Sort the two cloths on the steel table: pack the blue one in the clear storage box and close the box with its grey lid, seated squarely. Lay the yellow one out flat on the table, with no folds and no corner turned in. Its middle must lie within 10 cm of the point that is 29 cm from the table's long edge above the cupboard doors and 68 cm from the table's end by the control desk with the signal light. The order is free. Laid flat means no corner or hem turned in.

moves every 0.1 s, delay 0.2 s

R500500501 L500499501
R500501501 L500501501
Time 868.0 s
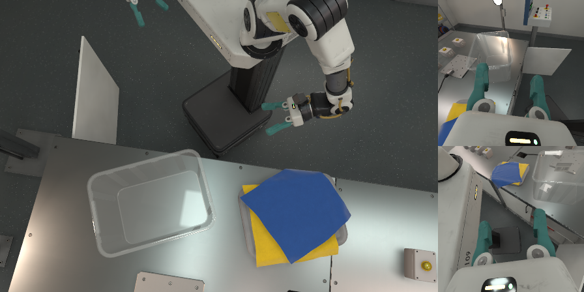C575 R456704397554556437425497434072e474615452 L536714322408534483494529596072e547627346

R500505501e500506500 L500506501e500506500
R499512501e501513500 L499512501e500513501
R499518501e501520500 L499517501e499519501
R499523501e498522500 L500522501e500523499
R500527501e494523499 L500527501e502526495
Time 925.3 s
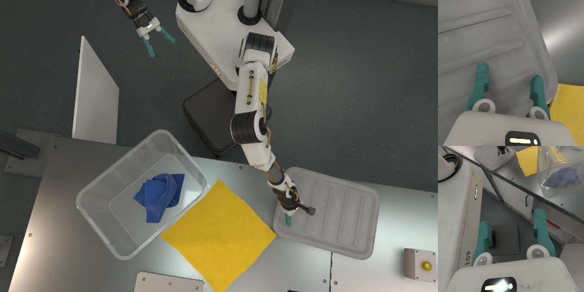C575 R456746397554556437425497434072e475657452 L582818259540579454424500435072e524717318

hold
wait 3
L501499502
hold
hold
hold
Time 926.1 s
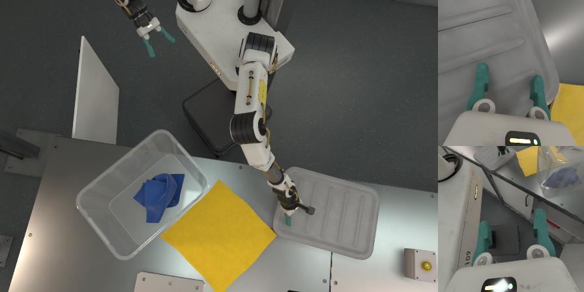C575 R456746397554556437425497434072e475657452 L582818259540579453424500435072e525717318

L500500501
L500502501
L500504501
L500505501
L500505501
L500506502
L502506506500503500500
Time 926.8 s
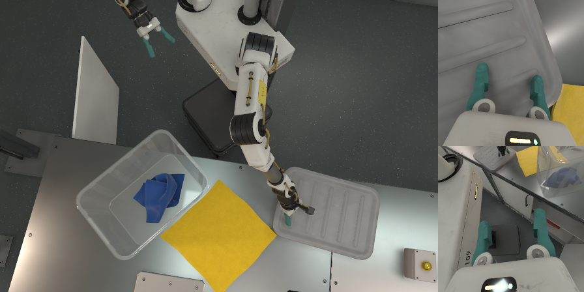C575 R456746397554556437425497434072e475657452 L582820259540579453424500435072e525719317

L506505515501507501500
L509504523501511501500
L511504526501513501500
L512503526500513500500
L512503527500513500500
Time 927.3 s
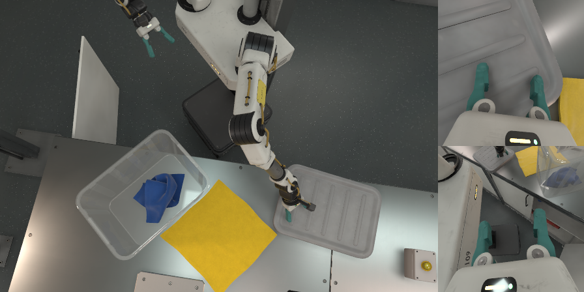C575 R456746397554556437425497434072e475657452 L584820264535578449417500444072e525718317

L511503527501514501500
L511503526501514501500
L511502527501513500500
L510503526500513500500
L510502526500514501500
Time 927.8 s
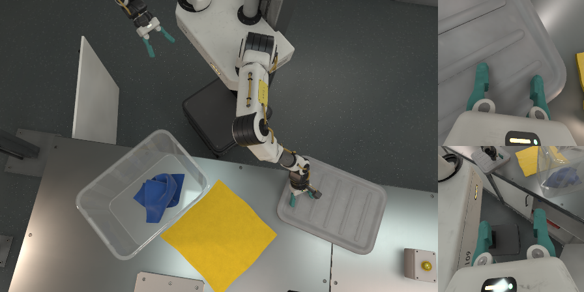C575 R456746397554556437425497434072e475657452 L589820275523578442407500463072e527720317

L510502525501513500500
L508502520501510500500
hold
hold
L500502502
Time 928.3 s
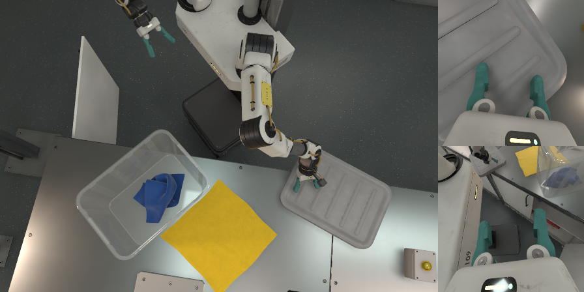C575 R456746397554556437425497434072e475657452 L594820287510578439401500485072e533724316

hold
hold
R500494501e500495500 L500497502e502496500
R500486501e500487500 L500489502e502488500
R500479501e501480500 L500480501e501480500
R500477502e501478500 L500476502e500478500
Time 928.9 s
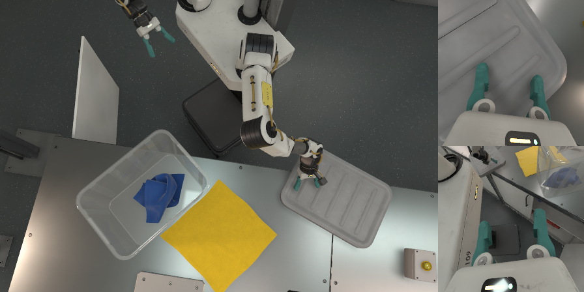C575 R456744397554556437425497434072e475655453 L594819288509579439401500485072e534722316

R500479502e499478500 L500477502e500479500
R500485501e497483499 L500484501e501485500
Re497491499 L500493500
hold
hold
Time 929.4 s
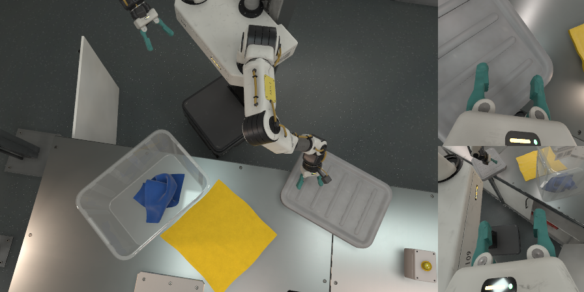C575 R456735397554556437425497434072e475647453 L594810288509579439401500485072e534713316

hold
L498497504497496503500
L497495507494491506495
L497494510492488507500
L497495511491487508492
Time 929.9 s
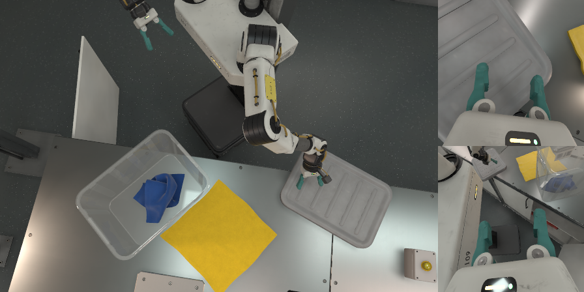C575 R456735397554556437425497434072e474646452 L593809288510578438402497481072e534712316

L497495511491486509500
L497494511491485509489
L497494511491485509500
L496494511490486509497
L496495512490486509500
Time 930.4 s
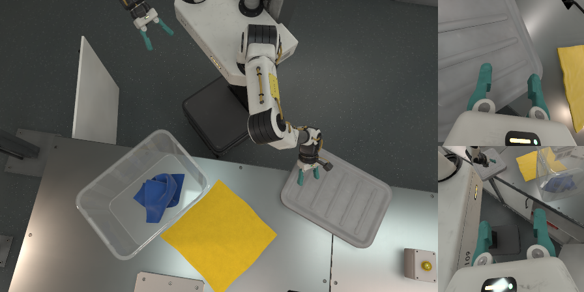C575 R456735397554556437425497434072e474646452 L592807294515569429411478459061e538709317

L497496512491486509500
L497497511491486509500
L497497511491486509496
L496497512490486509500e513499502
L496498512490485509500e513499502
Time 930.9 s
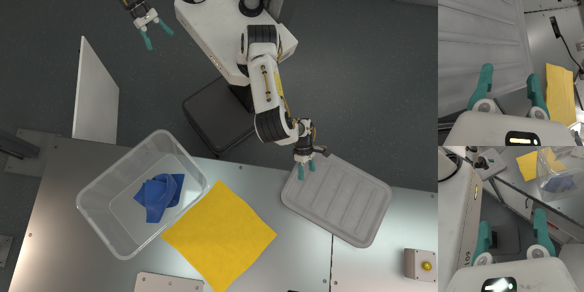C575 R456735397554556437425497434072e474646452 L590805299524560424429457444055e542707317

L497499512491486509500e512501502
L497500512491486509500e512502502
L496501511491486509500e512502502
L496501511490485509497e514504503
L496501512490485508500
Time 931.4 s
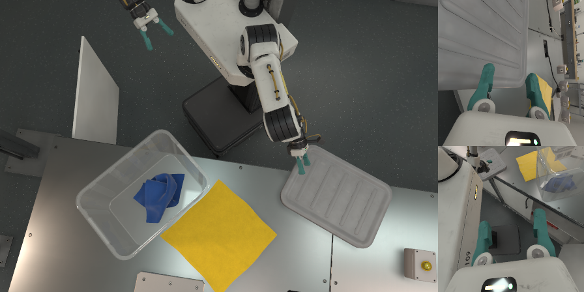C575 R456735397554556437425497434072e475646452 L589805305535552422454437437054e549708318

L496502512491486508500
L496503512491486509500
L497503512491486509500
L497503512491486509500
L496504512490486509500
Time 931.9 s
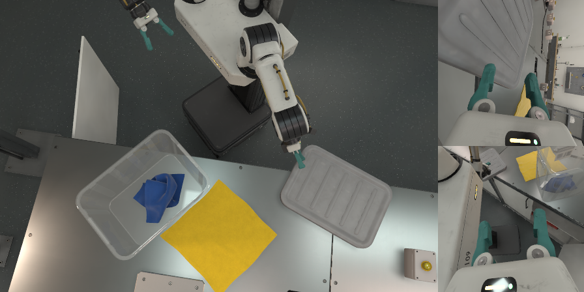C575 R456735397554556437425497434072e474646452 L587806311547546425482422441051e555710319

L496505511490486508500e516510505
L497506511490486508500
L497507511489486508500
L498509510488487507500
L499513508487488506500
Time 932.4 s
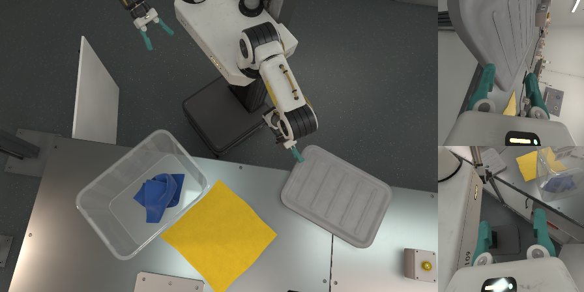C575 R456735397554556437425497434072e474646452 L585809316559542431508412454051e562716322

L500518505486489504500
L502521501486493500500
L504521498488497497500
L503513499493499498500
hold
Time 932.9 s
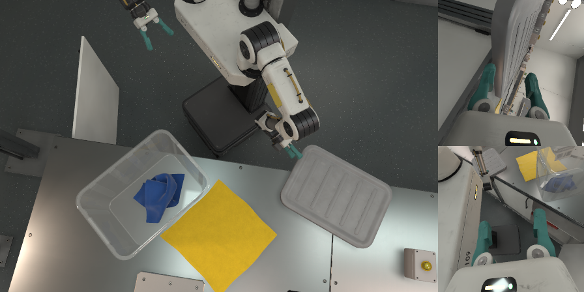C575 R456735397554556437425497434072e475646452 L585817318568531434521405476051e565728325

L499499501
Le502500501
hold
hold
hold
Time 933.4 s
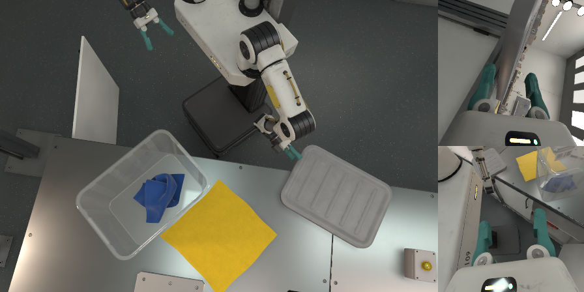C575 R456735397554556437425497434072e475646452 L586820318570526433519403483051e565734327

hold
hold
L499500500
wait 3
L505501496
L511503491
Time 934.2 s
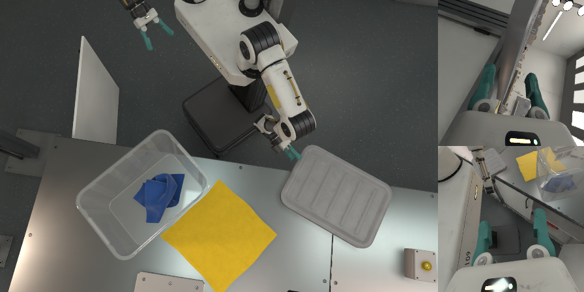C575 R456735397554556437425497434072e475646452 L586821318569526433519403482051e565734327

L515505487
L516505487
L515504488e504500502
L513504489e505500503
L508502493
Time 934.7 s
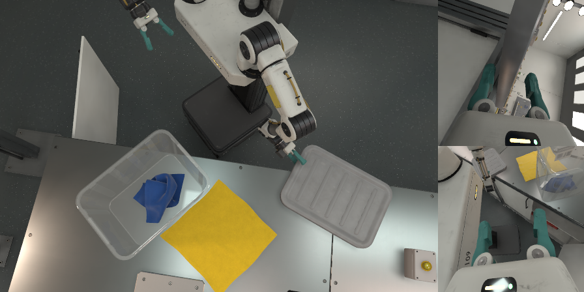C575 R456735397554556437425497434072e475646452 L591823313569526433519403483051e565734327

L503500498500501500500
hold
L499499501500500500460
L500499501500500500460
L500499501500500500460
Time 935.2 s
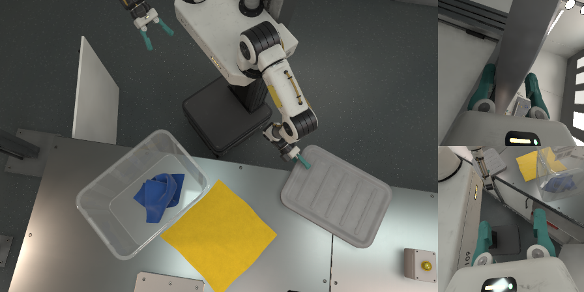C575 R456735397554556437425497434072e474646452 L595824309569526432519403482051e567734328

hold
hold
L499499501500500500463
hold
hold
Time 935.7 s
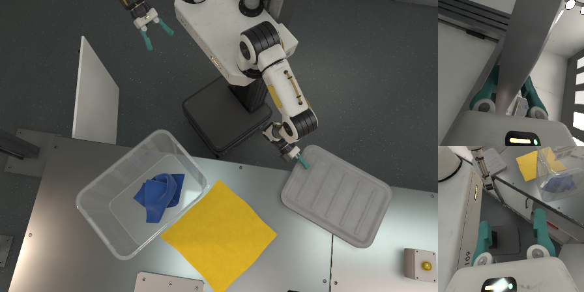C575 R456735397554556437425497434072e474646452 L595824309569525432519403483024e567734328

hold
hold
hold
hold
L500490500500500501500
L501479500499500499500
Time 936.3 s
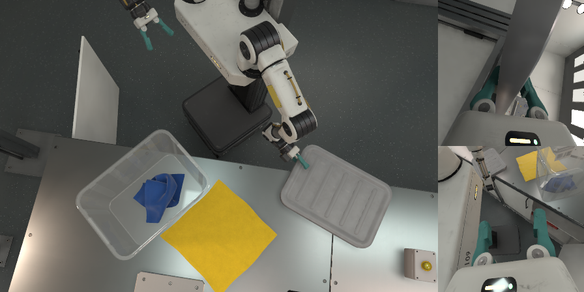C575 R456735397554556437425497434072e474646452 L595824309570523432517403484022e566735328

L502472500498500498500
L502468499497500497500
L504463497496500496500e504474496
L506458495495500495500e504472497
L508452493493500493500e504469498
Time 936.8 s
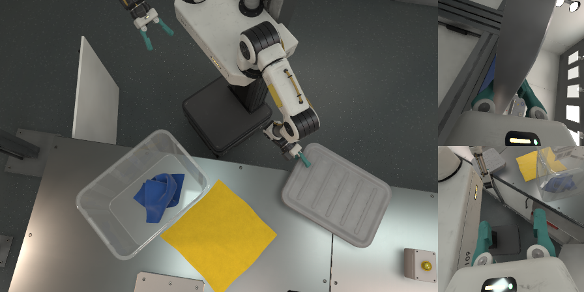C575 R456735397554556437425497434072e475646452 L596812309571516431512401489003e567726326

L509448492492500491500
L509453493492500492500
L507461494493500492500
L504476496495500495500
L501490499497500497500
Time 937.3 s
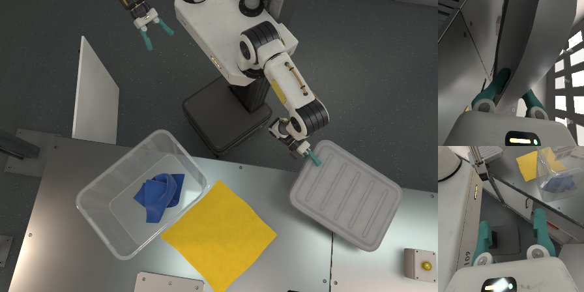C575 R456735397554556437425497434072e474646452 L600789305571501430501400499003e567710325

hold
hold
L495490494499505499500
L489481486499512499500e493484498
L484474479499516498500e490477498
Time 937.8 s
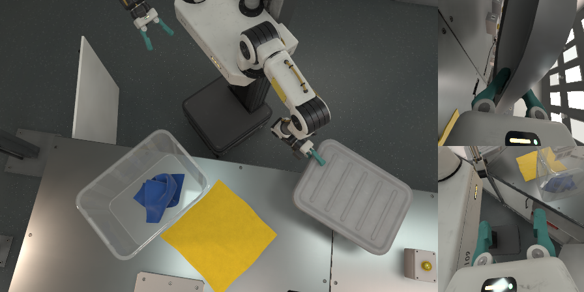C575 R456735397554556437425497434072e474646452 L601785304571498430499400502003e567709325

L482470477499518498500
L481468476499519499500
L480469476499519499500
L478469477499519499500
L475469479499519499500
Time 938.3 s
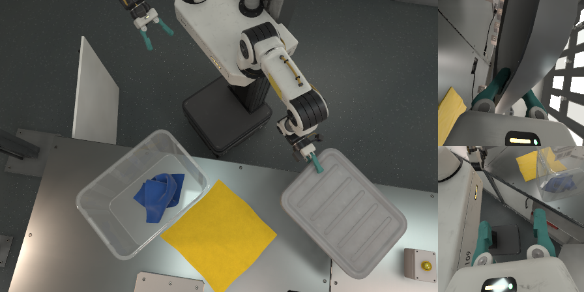C575 R456735397554556437425497434072e475646452 L593773294548499412499400501003e561696324

L470470481498519500500e486474506
L464470482497520500500
L457471486497520499500
L451472489497519499500
L446473492496519500500
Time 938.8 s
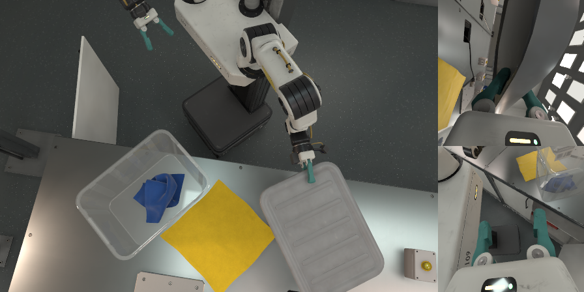C575 R456735397554556437425497434072e474646452 L576757282510500401500400500003e550679328

L444475494495518500500
L443477496495518500500e484485509
L441478496494518501500
R500499502 L442480499494518502500
L441483502494519502500
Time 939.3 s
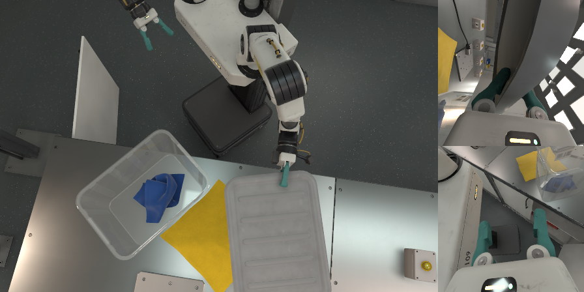C575 R456735397554556437425497434072e475646452 L548745278477497403500400503003e539670333

L443489508494519502500
L444495514495519502500
L449502520496519503500
L451507525496520503500e491513489
L455512530496520503500e501517486
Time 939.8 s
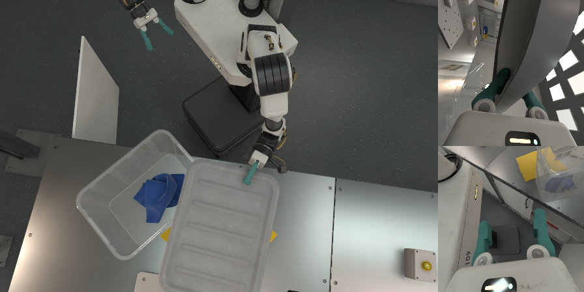C575 R456735397554556437425497434072e475646452 L518740282446489417505401509003e531669333

L458515533497520503500e510519485
L459517535498520503500e514523484
L461518535498519503500e516525484
L468519530498515503500e516528484
L477518522498511503500e510528486
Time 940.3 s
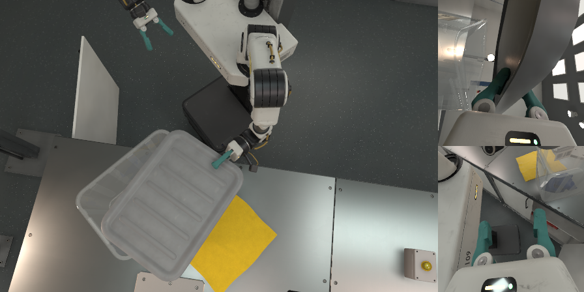C575 R456735397554556437425497434072e475646452 L497747296422485439512401509003e533676328

L489511512499506502500
L497504505499502501500
hold
hold
L500498501499500502500
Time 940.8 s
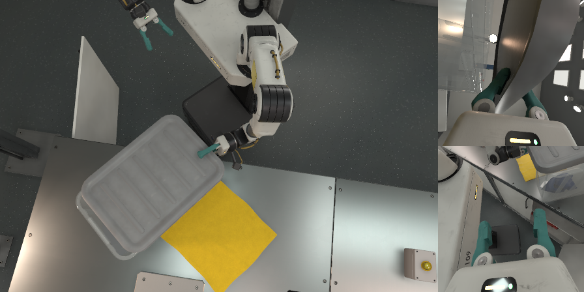C575 R456735397554556437425497434072e475646452 L487754305413482454516402508003e536685323

hold
L500498502499500503500
hold
hold
L501504501499501502500e504507496
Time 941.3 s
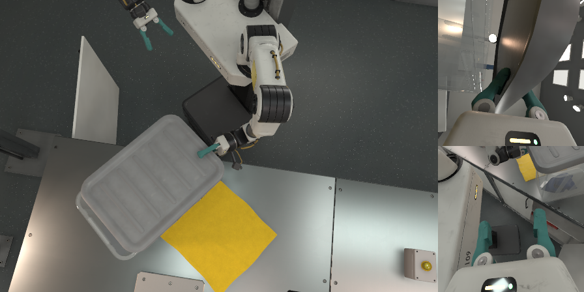C575 R456735397554556437425497434072e475646452 L487754305414481454517402509003e537686322

L501510502e508514494
L501513503499501502500e509518493
L501513503499501502500e509517494
L501512502e505515495
L501510501e503513496
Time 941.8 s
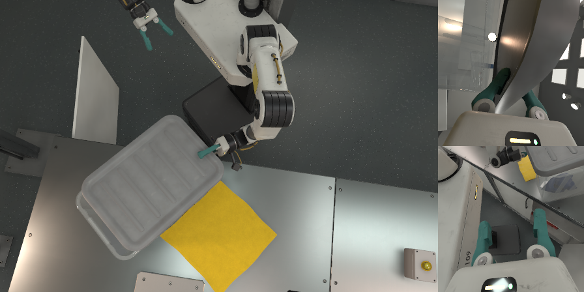C575 R456735397554556437425497434072e475646452 L487759305413479455519402509003e540692320

L500508501499500501500
L500508502
L500505502
hold
hold
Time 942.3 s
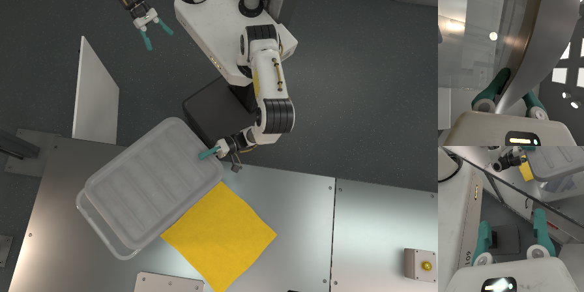C575 R456735397554556437425497434072e475646453 L487765305413479456519402509003e540697319

hold
hold
hold
L501497502
hold
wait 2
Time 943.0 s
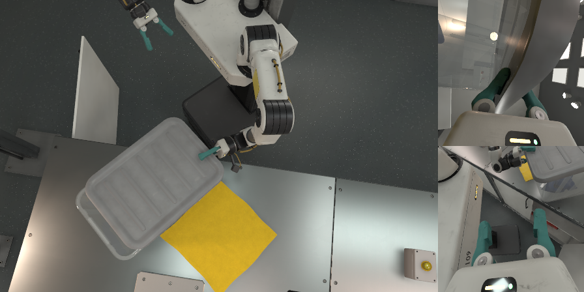C575 R456735397554556437425497434072e475646453 L487764305413479456519402509003e540697319

L500499501500500500540
L500499501500500500540
L501498502499500501540
L501498502499500502540
L500498501499500502540
L500499501499500501526
